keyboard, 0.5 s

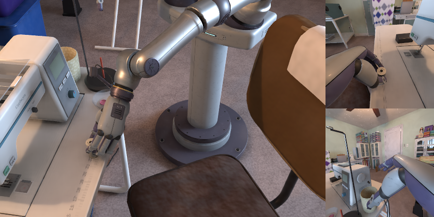R -279 519 1082, -20 61 -77, -88 -45 -12, 106, tips 16 -12 136, 28 115 137, 6 116 138, -18 116 134. L -202 708 604, -52 85 -6, -11 0 99, 24, tips 17 -30 137, 24 -70 138, 5 -69 138, -13 -64 134. Camera 753, -1 69 72, 100 1 0

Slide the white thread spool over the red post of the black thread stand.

L> a1 r56 w24 e1 x16 thumb 1 -2 -1 index -1 3 -1 middle 0 1 -1
